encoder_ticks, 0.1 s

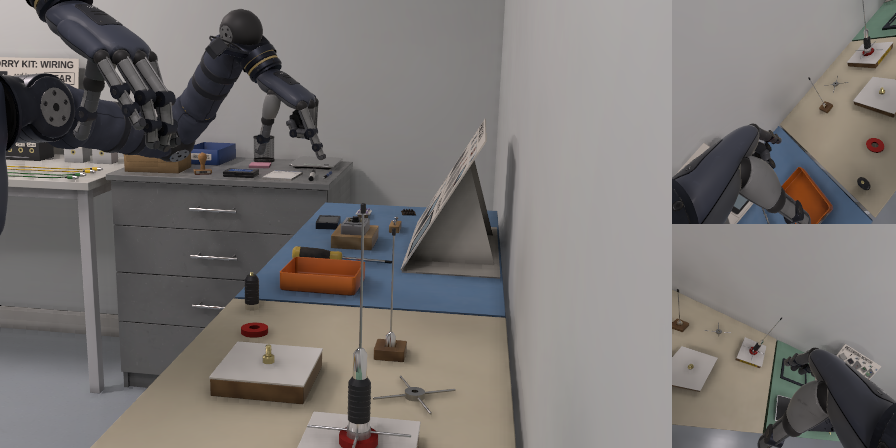R joints 112 28 -77 104 -101 98 -106, 509 -60 349, 0 0 -100, 100 0 0, 96, tips 15 -12 123, 21 106 124, 4 106 125, -13 107 122, -28 104 102. L joints 5 74 33 118 78 -96 18, 419 451 262, 0 1 -100, -100 1 0, 72, tips 15 12 123, 15 -106 124, 6 -44 74, -10 -40 66, -21 -39 60. Torso joints 681. Camera 1081 -709 450, -43 87 -23, 89 45 1
3324,2371,1166,3236,895,3167,840,96,15,-12,123,21,106,124,4,106,125,-13,107,122,-28,104,102,2110,2889,2421,3390,2935,950,2252,72,15,12,123,15,-106,124,6,-44,74,-10,-40,66,-21,-39,60,681

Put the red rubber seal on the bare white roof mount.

3326,2371,1167,3234,896,3167,839,96,15,-12,123,21,106,124,4,106,125,-13,107,122,-28,104,102,2151,2908,2361,3397,2935,973,2270,72,15,12,123,16,-106,124,6,-44,74,-10,-41,66,-21,-39,60,679
